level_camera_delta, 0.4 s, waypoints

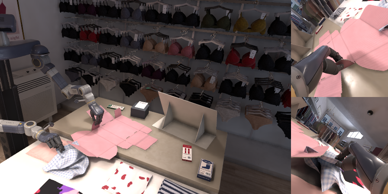R -416 772 917, 63 70 -35, 61 -72 -34, 0, tips 14 37 125, 24 49 125, 7 50 126, -10 43 56, -22 42 51. L -284 767 1204, 0 100 0, -83 0 56, 0, tips 16 -39 124, 25 -50 125, 8 -51 125, -10 -43 56, -22 -42 51. Base. Camera 820, 3 41 91, 100 -7 0

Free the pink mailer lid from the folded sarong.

R503475507t505535484i494483492m498483490r499499500l501499501 L500500500500500500500t505475489i495512494m497513492r500500500l500500500 B500500500
